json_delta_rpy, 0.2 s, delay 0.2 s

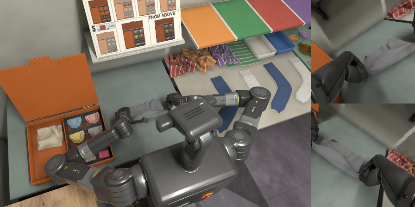R 405 -128 845, 0 21 -98, 99 14 3, 0, tips 15 39 123, 17 53 125, 7 45 63, -10 43 56, -22 42 51. L 408 95 842, 11 -17 -98, -99 8 -12, 0, tips 16 -38 123, 17 -53 124, 6 -45 63, -10 -43 56, -22 -42 51. Base. Camera -114 215 1901, 46 -23 -86, -34 -94 7

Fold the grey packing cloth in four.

{"right": {"position": {"x": -7.5, "y": -0.1, "z": -6.5}}, "left": {"position": {"x": -7.0, "y": 0.3, "z": -6.6}}}
